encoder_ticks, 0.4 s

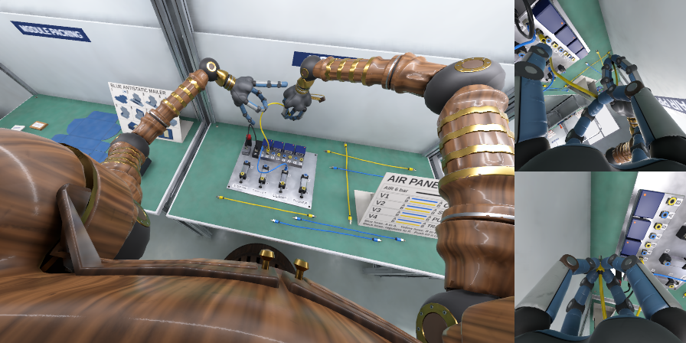R joints 13 95 -114 72 99 -55 -86, 839 38 233, 19 16 -97, -79 61 -5, 9, tips 0 -15 178, 15 1 178, 1 14 178, -14 -1 178. L joints 53 58 -72 90 101 -70 -140, 766 148 319, 15 -81 -57, 97 22 -7, 0, tips 0 8 164, 116 0 176, -2 -8 164, -130 0 171. Torso joints 446. Base. Camera 104 19 874, 49 13 -86, 25 -97 0
2200,3133,753,2868,3169,1421,1074,9,0,-15,178,15,1,178,1,14,178,-14,-1,178,2656,2711,1225,3076,3192,1248,459,0,0,8,164,116,0,176,-2,-8,164,-130,0,171,446,0,0,2048

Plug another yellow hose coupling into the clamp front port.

2200,3133,753,2868,3169,1421,1073,0,0,2,168,-10,0,161,-1,-11,162,10,0,163,2656,2711,1225,3076,3192,1248,458,13,0,20,163,141,0,162,0,-19,163,-140,0,164,446,0,0,2048
